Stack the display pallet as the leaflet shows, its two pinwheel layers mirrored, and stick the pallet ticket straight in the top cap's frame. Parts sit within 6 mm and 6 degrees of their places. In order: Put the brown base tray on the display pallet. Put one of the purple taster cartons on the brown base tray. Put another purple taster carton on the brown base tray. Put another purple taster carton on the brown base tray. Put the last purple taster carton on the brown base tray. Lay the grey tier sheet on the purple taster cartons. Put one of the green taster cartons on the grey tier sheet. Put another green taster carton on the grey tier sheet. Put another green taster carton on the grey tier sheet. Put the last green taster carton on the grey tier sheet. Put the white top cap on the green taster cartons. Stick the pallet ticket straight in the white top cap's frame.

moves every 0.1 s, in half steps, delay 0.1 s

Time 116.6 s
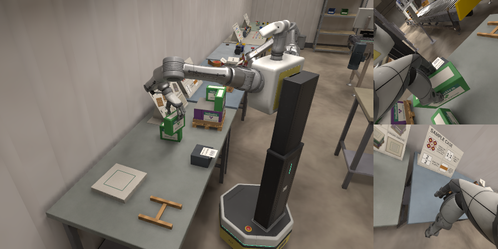C531 R610696741500600500434500575096t509494634i524603637m507608635r489608632e690585724 L485677588499600500424499565051t513483634i524416635m506416636r489416632e485589535

L569446600500546500500t503460488e484480608
L571454598500548500500t503460488e488482618
L571456598500550500500t503460488e496482624
L572458597500550500500t503460488e506482626
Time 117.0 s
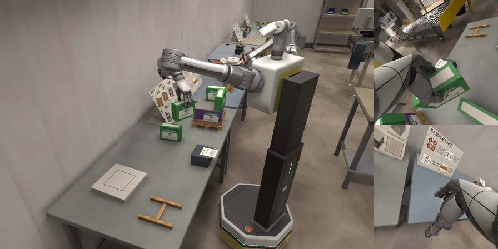C531 R610696742500600500434500575096t509494634i524603637m507608635r489608632e690585725 L497669607499600500446500584051t513483634i524416635m506416636r489416632e482584557

L571456595501548499500t503460488e515480626
L575454594501548499500t503460488e525478625
L576452596501548499500t503460488e534478627
L576454596500548500500t503460488e544480626
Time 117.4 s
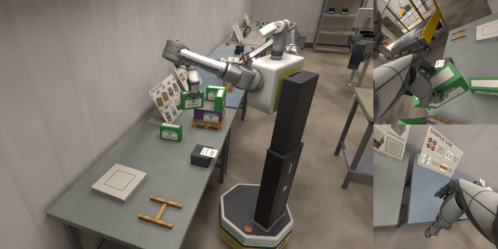C531 R610697742500600500434500575096t509494634i524603637m507608635r489608632e691585724 L511661627499600500479500598051t513483634i524416635m506416636r489416632e487580583

L572454597500548500500t503460488e550480620
L567458588501546499500t503460488e555478608
L558460580503540500500t503460488e565462590
L542468556503530500500t503460488e556464565
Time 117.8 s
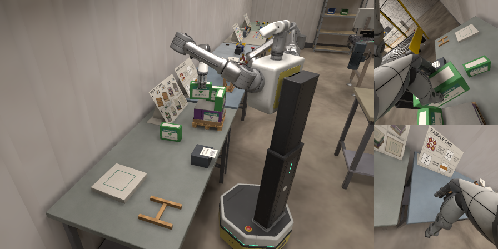C531 R610697742500600500434500575096t509494634i524603637m507608635r489608632e691585724 L527653650499600499516501599051t513483634i524417635m506416636r489416632e498574605

L527474535503520500500t503460488e538480541
L511482514t503460488e516494520
Lt503460488e505500509
Lt503460488
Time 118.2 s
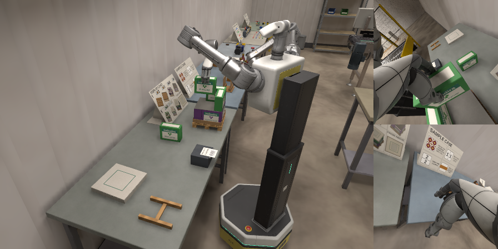C531 R610696742500600500434500575096t509494634i524603637m507608635r489608632e691585724 L530650655499600500525500597051t513483634i524417635m506416636r489416632e503571610

L500494494t502460488
L502496496t502460488
L495508494501502499500t502460488
L489528491t502460488
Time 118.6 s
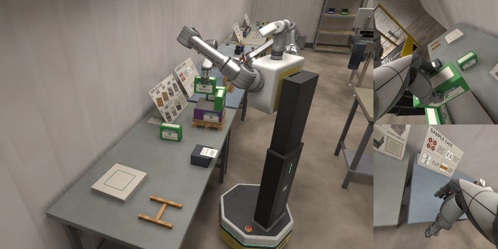C531 R610697742500600500434500575096t509494634i524603637m507608635r489608632e691585724 L530651655499600501525499597051t513483634i524417635m506416636r489416632e502572610

L488554490t502460488
L492570491t502460488
L502572496t502460488e499544525
L511562503t502460488e505540528
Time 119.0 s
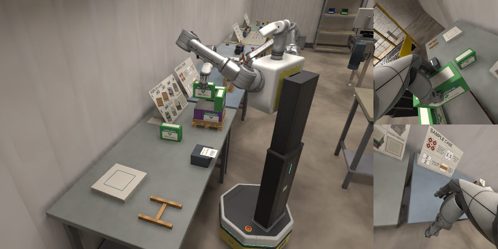C531 R610697742500600500434500575096t509494634i524603637m507608635r489608632e691585724 L528666654500600501525499597051t513483634i524416635m506416636r489416632e500580613

L513552505t502460488e506536527
L510546502t502460488e502534523
L504538499t502460488e502530517
L499530496t502460488e500526511
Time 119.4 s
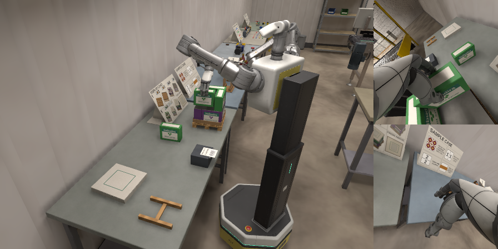C531 R610697742500600500434500575096t509494634i524603637m507608635r489608632e691585724 L530676656499600501525500597051t513483634i524417635m506416636r489416632e501587617

L497522494t502460488e500520508
L500512494t502460488e500512506
L503504494t502460488e501508504
Lt501460488e503506503
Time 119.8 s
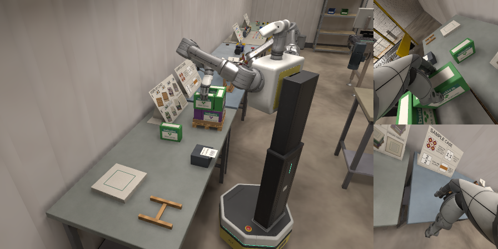C531 R610697742500600500434500575096t509494634i524603637m507608635r489608632e691585724 L530681655499600501525499597051t513483634i524416635m506416636r489416631e501589618

Lt501460488i499522495
Lt501460488
L502498496t501460488
L503496497t501460488
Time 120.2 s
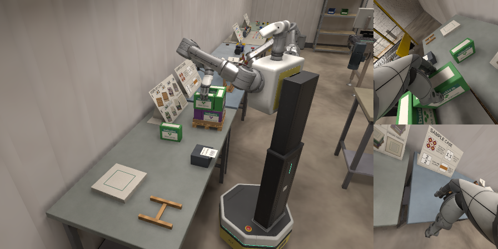C531 R610697742500600500434500575096t509494634i524603637m507608635r489608632e691585724 L530681655500600501525499597051t513483634i525416635m506416636r489416631e501589618

L506494497t501460488
Lt501460488
Lt501460488
Lt501460488
Lt501460488
L502498496t500469493i499517497m500510498r500504499
Lt500489498i500506499m500503499r500501500
L502496496t500501500i500499500m500499500r500499500
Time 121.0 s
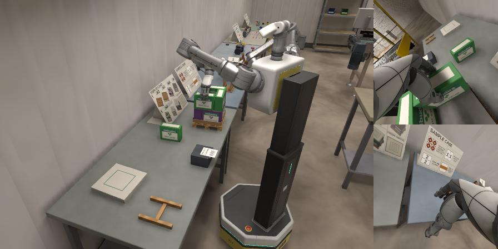C531 R610697742500600500434500575096t509494634i524603637m507608635r489608632e691585724 L530681655500600501525499597052t513484634i525416635m507415636r489415631e501589618

hold
Li500499500m500499500r500499500
Lt500499500m500499500r500499500
L502494496t500502500i500497500m500497500r500497500
L502478496t499506500i500493500m500494500r500494500
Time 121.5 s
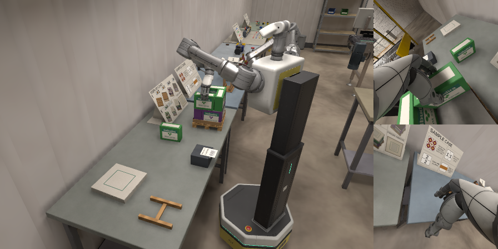C531 R610697742500600500434500575096t509494634i524603637m507608635r489608632e691585724 L531681655500600501525499597057t513486634i525414635m507413636r489413632e501589618

L500458497t499509499i500490500m500492500r500491500
L495430491t499505500i500494500
L484414483t500501500i500498500m500498500r500497500
L449432460i500502500r500501500e476454443
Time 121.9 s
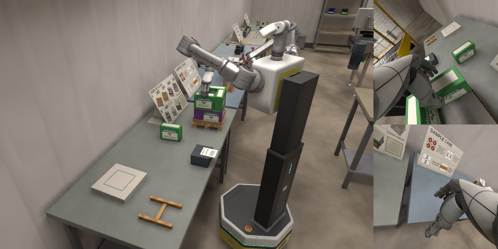C531 R610697742500600500434500575096t509494634i524603637m507608635r489608632e691585724 L530668654500600501525499597071t511493634i525405636m507406636r489405632e500581613

L413468439e461472424
L392500426
L391518419499502501500
L393524422
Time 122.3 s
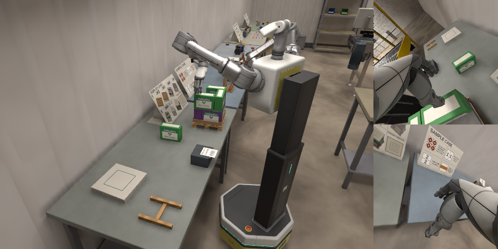C531 R610697742500600500434500575096t509494634i524603637m507608635r489608632e690585724 L513665643500600502525498597069t512492634i525407636m507406636r489406632e491578595

L393526425499502501500
L392528426499502501500e474512423
L392536426e479514429
L402548428500502503500
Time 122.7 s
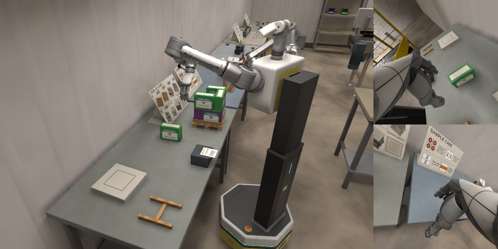C531 R610697742500600500434500575096t509494634i524603637m507608635r489608632e691585724 L491671627500600501527499596069t512492634i525407636m507406636r489406632e485580577

L413566431
L428588444
L443604460
L464604476
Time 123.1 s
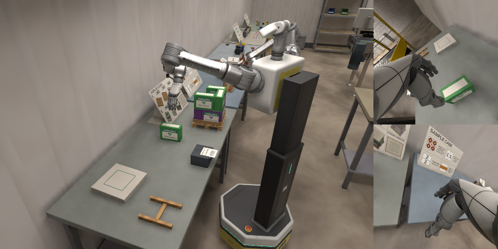C531 R610696741500600500434500575096t509494634i524603637m507608635r489608632e691585724 L474686615500600501528499596069t512492634i525407636m507406636r489406632e481589570

L479596487500502503500e491554528
L490574493e495542530
L497552497
L500526500
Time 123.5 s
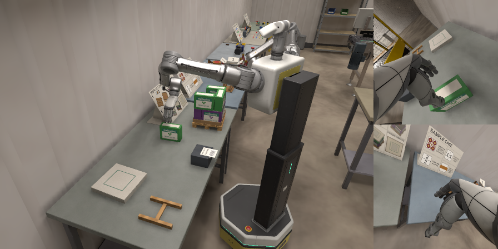C531 R610697742500600500434500575096t509494634i524603637m507608635r489608632e691585724 L469704612499600500528500596069t512492634i525407636m507406636r489406632e480598574

L501510499
hold
hold
L508516503500498500500
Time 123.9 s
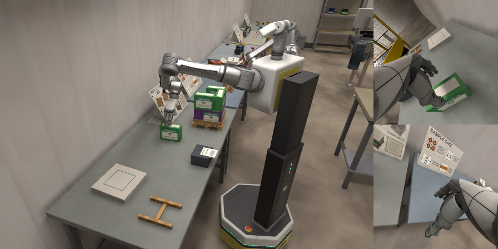C531 R610696742500600500434500575096t509494634i524603637m507608635r489608632e691585724 L469706612499600500528500596069t512492634i525407636m507406636r489406632e480599574

L514536506500496500500
L511552506
L504556504
L501552501501500499500
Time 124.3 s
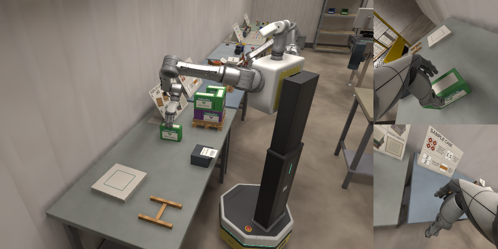C531 R610697742500600500434500575096t509494634i524603637m507608635r489608632e691585724 L471714614499600500527500596069t512492634i525407636m507406636r489406632e480606579

L501540499
L502522496
L503506497
hold
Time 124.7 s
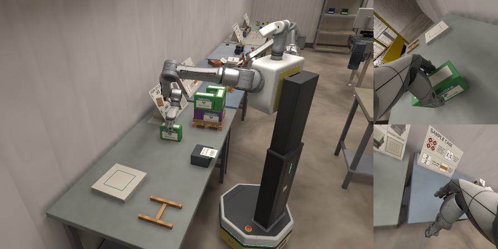C531 R610696742500600500434500575096t509494634i524603637m507608635r489608632e691585724 L471722614500600501527500596069t512492634i525407636m507406636r489406632e480610580

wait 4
L500498497
hold
hold
hold
